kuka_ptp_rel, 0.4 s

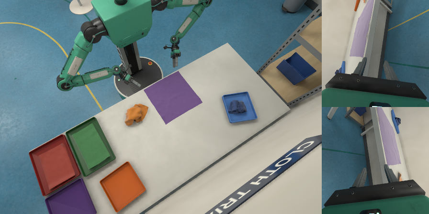R joints 20 58 -87 136 -42 -52 8, 360 -124 766, 77 47 -43, 49 0 87, 53. L joints 33 76 -101 135 -57 -42 31, 361 231 766, 77 -47 -43, -49 1 -87, 52. Torso joints 596. Base. Camera 1021 -304 2015, -31 18 -94, 53 85 -1

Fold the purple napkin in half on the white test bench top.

R: PTP_REL {A1 -3.12, A2 -2.32, A3 1.43, A4 -5.02, A5 -15.83, A6 0.30, A7 4.76}
R: GRIP(57.5)
L: PTP_REL {A1 -3.06, A2 -3.58, A3 0.97, A4 -4.69, A5 -13.78, A6 -6.21, A7 4.79}
L: GRIP(53.6)
